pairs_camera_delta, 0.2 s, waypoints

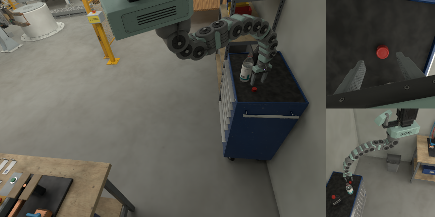R 691 -194 1281, 15 65 75, -97 25 -2, 68. Base. Camera 976, -14 -67 -73

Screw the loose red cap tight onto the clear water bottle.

position x=-6 y=+1 z=+0 rotation rx=-2.1 ry=-0.4 rz=+0.8 grip=+3 | base forward=+0 left=+0 turn_left=+0.0
